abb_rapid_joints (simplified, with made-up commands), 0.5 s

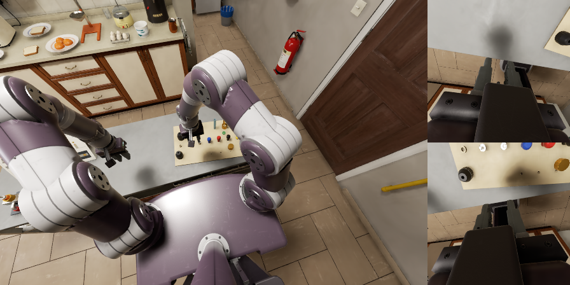R joints -27 21 34 99 0 26 27, 379 -24 1042, 0 0 -100, 1 -100 0, 30. L joints 19 22 26 110 -1 22 -18, 377 301 1048, 0 0 -100, 0 -100 0, 26. Torso joints 858. Base. Camera 4 -16 1714, 45 -13 -89, -27 -96 0
T_ROB_R: MoveAbsJ [-27.3,20.6,34.0,99.0,-0.2,26.3,27.1], v10, fine, tool0;
T_ROB_R: g_MoveTo 30.0;
T_ROB_L: MoveAbsJ [19.2,21.9,25.5,110.5,-0.7,21.8,-18.5], v10, fine, tool0;
T_ROB_L: g_MoveTo 26.0;
Set_torso [857.7];
Set_base [0.0,0.0,0.0];

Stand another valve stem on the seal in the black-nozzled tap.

T_ROB_R: MoveAbsJ [-23.4,29.6,33.9,91.5,-0.1,25.1,23.6], v150, fine, tool0;
T_ROB_R: g_MoveTo 28.1;
T_ROB_L: MoveAbsJ [19.2,21.9,25.5,110.5,-0.7,21.8,-18.4], v10, fine, tool0;
